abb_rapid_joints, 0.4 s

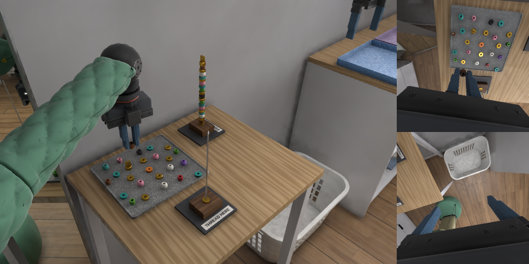R joints -9 122 27 113 -55 90 -146, 594 -440 362, 0 0 -100, 0 -100 0, 110. L joints 106 53 -94 108 101 -95 52, 732 261 187, 0 0 -100, -7 -100 0, 15. Torso joints 483. Base. Camera 106 528 712, 64 -49 -60, -60 -80 1
T_ROB_R: MoveAbsJ [-9.3,122.4,27.2,112.8,-54.7,90.5,-146.4], vmax, fine, tool0;
T_ROB_R: g_MoveTo 110.0;
T_ROB_L: MoveAbsJ [106.3,52.8,-94.4,108.4,101.4,-94.8,51.5], vmax, fine, tool0;
T_ROB_L: g_MoveTo 15.3;
Set_torso [482.8];
Set_base [0.0,0.0,0.0];

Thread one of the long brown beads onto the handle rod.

T_ROB_R: MoveAbsJ [-9.4,122.2,27.1,113.0,-55.0,90.2,-146.3], vmax, fine, tool0;
T_ROB_L: MoveAbsJ [110.4,51.7,-91.5,112.3,106.8,-98.2,54.7], vmax, fine, tool0;
T_ROB_L: g_MoveTo 13.0;
Set_torso [487.2];
